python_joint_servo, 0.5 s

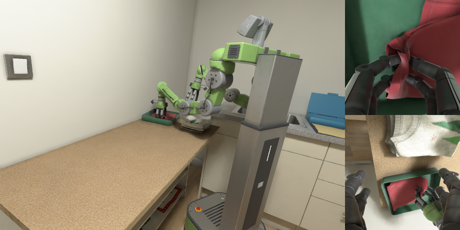R joints -24 3 90 33 117 165 11, 498 38 186, 4 22 -97, -56 81 16, 125, tips 18 -71 147, 18 70 147, -18 71 147, -18 -70 147. L joints 9 11 51 50 135 139 -110, 594 248 27, 9 -11 -99, 63 -76 14, 3, tips 18 11 144, 18 -8 143, -18 -10 143, -18 9 144. Torso joints 618. Base. Camera -632 944 466, 80 -53 -28, -52 -85 10
right.servo_j([-0.415, 0.060, 1.569, 0.573, 2.041, 2.881, 0.195])
right.gripper.move(0.125)
right.move_thumb(0.018, -0.071, 0.147)
right.move_index(0.018, 0.070, 0.147)
right.move_middle(-0.018, 0.071, 0.147)
right.move_ring(-0.018, -0.070, 0.147)
left.servo_j([0.157, 0.198, 0.895, 0.873, 2.348, 2.419, -1.913])
left.gripper.move(0.003)
left.move_thumb(0.018, 0.011, 0.144)
left.move_index(0.018, -0.008, 0.143)
left.move_middle(-0.018, -0.010, 0.143)
left.move_ring(-0.018, 0.009, 0.144)
torso.move(0.618)
base.move(0.000, 0.000, 0.000)

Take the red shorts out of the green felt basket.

right.servo_j([-0.415, 0.058, 1.569, 0.574, 2.041, 2.881, 0.195])
right.move_middle(-0.018, 0.070, 0.147)
left.servo_j([0.128, 0.253, 1.004, 0.772, 2.234, 2.557, -1.985])
left.gripper.move(0.000)
left.move_thumb(0.018, -0.008, 0.135)
left.move_index(0.018, 0.018, 0.128)
left.move_middle(-0.018, 0.018, 0.128)
left.move_ring(-0.018, -0.018, 0.128)
base.move(0.000, 0.000, 0.001)
